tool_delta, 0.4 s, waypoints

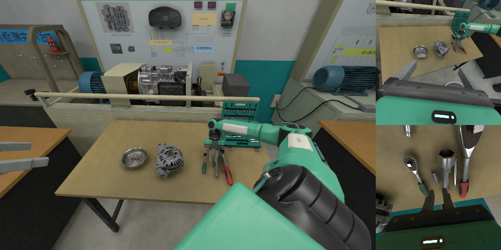R 149 679 543, -4 87 -50, 100 -1 -9, 21. L -390 279 240, 46 61 64, 85 -11 -51, 110. Camera 734, 0 62 79, 100 0 0

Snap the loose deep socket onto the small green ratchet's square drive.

R518497536499501498500 L498499498
